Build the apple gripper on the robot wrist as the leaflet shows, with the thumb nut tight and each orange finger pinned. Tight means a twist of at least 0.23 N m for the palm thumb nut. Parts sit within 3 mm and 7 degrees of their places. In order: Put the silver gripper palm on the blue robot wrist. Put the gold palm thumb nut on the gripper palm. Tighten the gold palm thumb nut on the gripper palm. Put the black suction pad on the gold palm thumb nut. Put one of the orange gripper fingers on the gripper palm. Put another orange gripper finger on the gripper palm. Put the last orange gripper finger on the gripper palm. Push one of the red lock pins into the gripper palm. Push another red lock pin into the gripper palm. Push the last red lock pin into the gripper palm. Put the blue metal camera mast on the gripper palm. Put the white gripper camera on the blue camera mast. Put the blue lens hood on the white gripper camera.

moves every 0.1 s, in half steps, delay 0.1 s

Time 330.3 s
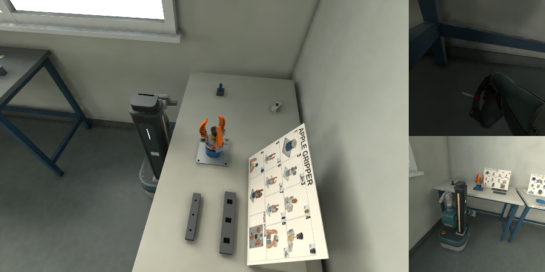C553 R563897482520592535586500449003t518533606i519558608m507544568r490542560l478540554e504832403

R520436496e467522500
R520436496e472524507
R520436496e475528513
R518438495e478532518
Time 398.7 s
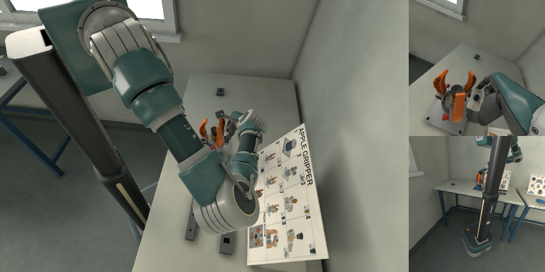C553 R519677389470595506516499599034t516513624i515580625m507545563r490543556l478542551e506606289

hold
hold
hold
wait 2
Rt500506500i500494500
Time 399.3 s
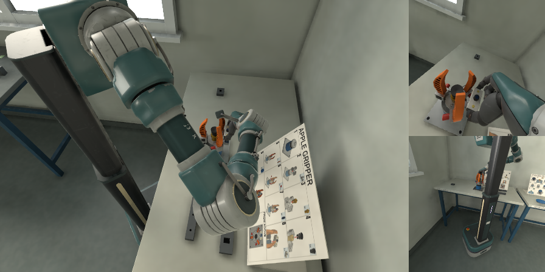C553 R519676389470595506516499599036t516512624i515582625m507545563r490543556l478542551e506606289

R497500500t500501500i500499500
Rt500499500i500501500
Rt500498500i500501500
Rt500498500i500502500
R497494500501500501500t500497500i500502500
R501472501t500494500i500506500m500499503r500499502l500499501
R511450502499504499500m500499507r500496503l500500503
R535438509496514496500m500498507r500499505l501498505
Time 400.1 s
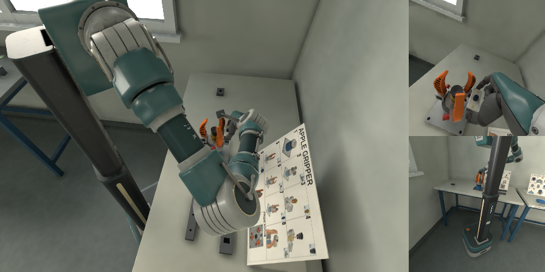C553 R520673389470595506517499599042t516508624i515586625m507544565r490542557l478541552e507603288

R561438519494526495500m500499507r500499503l500499503
R577444528494534495500r500501505l501498504
R581454535494536495500m500501503
R585468533493536493500r500501503l501499503
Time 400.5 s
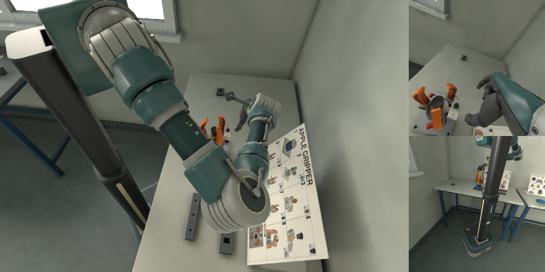C553 R534660393474596508536502593045t516505624i515588625m507543573r490541562l478539557e512602292

R588482530493534493500r500500502
R595492529493534493500
R599500530492536491500l500500501
R592508532492536491500r500499501
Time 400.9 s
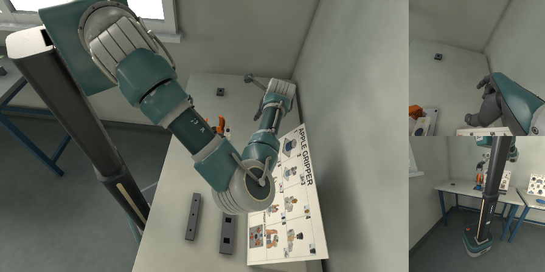C553 R556657400480598508560505580046t516505624i515588625m507544574r490541565l479539559e517609303

R584518532494536492500
R574532526494536492500
R565546520491534492500
R556564518491534492500
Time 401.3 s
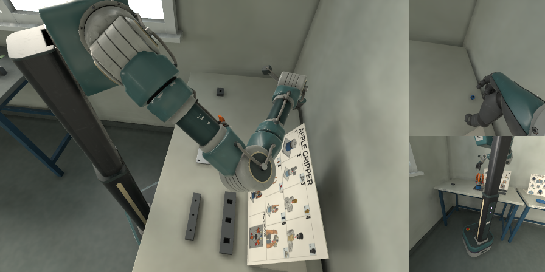C553 R574662406487599508579505561046t516505624i515588625m507544574r490540566l479539560e519615316

R551578518492536491500
R543590515492536491500
R538596512492536491500
R538600512492536491500
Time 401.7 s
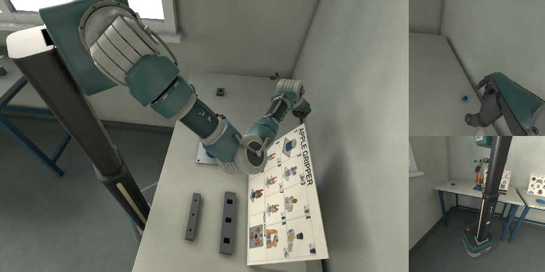C553 R585677408493600505591504541046t516505624i515588625m507544574r490540566l479539560e518621327

R536596514491534492500
R529580510493526493500
R519562506495518493500
R506540503498510496500
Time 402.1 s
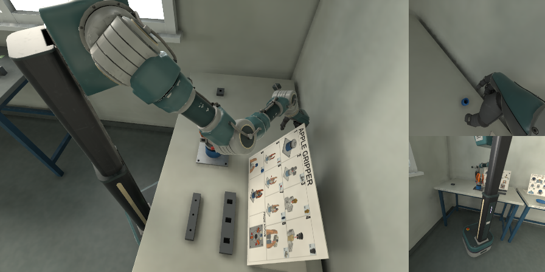C553 R594698411498600500599501516046t516505624i515588625m507544574r490540566l479539560e516626349

R497522500
R497508500
hold
R496498502499500499500
